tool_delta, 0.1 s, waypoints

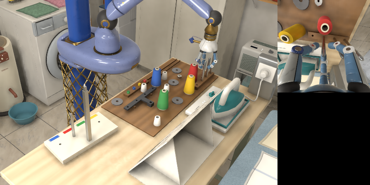R 370 791 1331, 0 100 0, 87 0 50, 29, tips 0 -23 147, 19 11 146, -20 11 146. Base. Camera 916, 2 59 80, 100 -4 0

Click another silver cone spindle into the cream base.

R501500530500500500499t500500500i501500500m500500500 B500500500
